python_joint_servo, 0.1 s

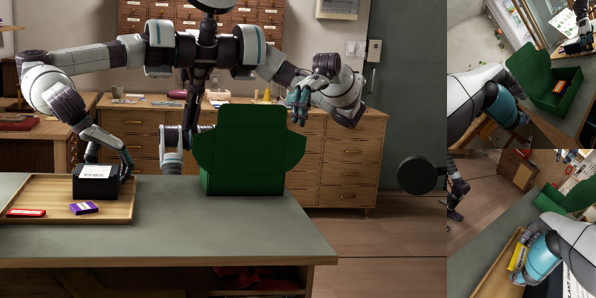R joints 94 70 -74 90 118 -73 -78, 662 -423 887, 0 0 -100, 1 100 0, 66, tips 22 14 153, 30 100 155, 5 101 155. L joints 63 54 -23 125 68 -64 7, 674 186 1066, 26 -23 -94, -70 62 -34, 30, tips 21 -33 153, 30 -83 155, 6 -84 154. Torso joints 434. Base. Camera 2173 -510 1361, -93 27 -24, 27 96 6
right.servo_j([1.632, 1.219, -1.288, 1.566, 2.058, -1.276, -1.357])
right.gripper.move(0.066)
right.move_thumb(0.022, 0.014, 0.153)
right.move_index(0.030, 0.100, 0.155)
right.move_middle(0.005, 0.101, 0.155)
left.servo_j([1.106, 0.944, -0.396, 2.180, 1.184, -1.114, 0.124])
left.gripper.move(0.030)
left.move_thumb(0.021, -0.033, 0.153)
left.move_index(0.030, -0.083, 0.155)
left.move_middle(0.006, -0.084, 0.154)
torso.move(0.434)
base.move(0.000, 0.000, 0.000)

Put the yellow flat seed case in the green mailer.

right.servo_j([1.634, 1.220, -1.286, 1.568, 2.059, -1.278, -1.354])
right.gripper.move(0.050)
right.move_thumb(0.022, 0.029, 0.152)
right.move_index(0.029, 0.092, 0.154)
right.move_middle(0.005, 0.097, 0.154)
